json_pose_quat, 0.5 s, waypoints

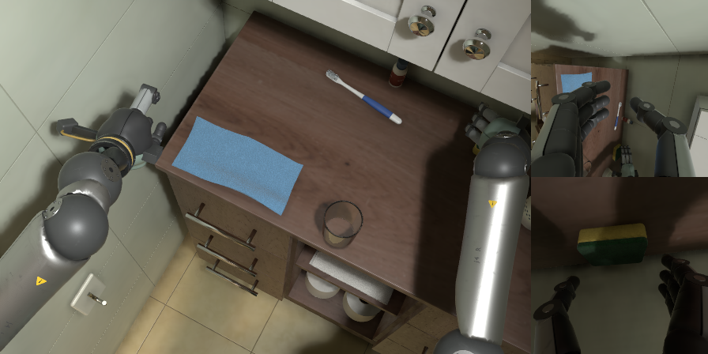R 486 -849 73, 40 -52 -75, 78 62 -1, 116, tips 0 -68 145, 23 66 146, 0 66 147, -23 66 146. L 622 -216 270, 68 -37 -63, 46 -46 76, 28, tips 0 24 145, 23 -22 147, 0 -22 146, -23 -22 146. Camera 127 -254 1142, 36 -11 -93, -29 -96 0
{"right": {"position": [0.486, -0.849, 0.073], "rotation": [0.314, 0.407, 0.843, -0.157], "gripper": 0.116, "thumb": [0.000, -0.068, 0.145], "index": [0.023, 0.066, 0.146], "middle": [0.000, 0.066, 0.147], "ring": [-0.023, 0.066, 0.146]}, "left": {"position": [0.622, -0.216, 0.270], "rotation": [0.347, 0.815, 0.388, 0.253], "gripper": 0.028, "thumb": [0.000, 0.024, 0.145], "index": [0.023, -0.022, 0.147], "middle": [0.000, -0.022, 0.146], "ring": [-0.023, -0.022, 0.146]}}

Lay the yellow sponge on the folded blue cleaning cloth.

{"right": {"position": [0.485, -0.854, 0.071], "rotation": [0.311, 0.419, 0.839, -0.154], "gripper": 0.117, "thumb": [0.000, -0.069, 0.145], "index": [0.023, 0.065, 0.147], "middle": [0.000, 0.065, 0.147], "ring": [-0.023, 0.066, 0.147]}, "left": {"position": [0.621, -0.216, 0.271]}}
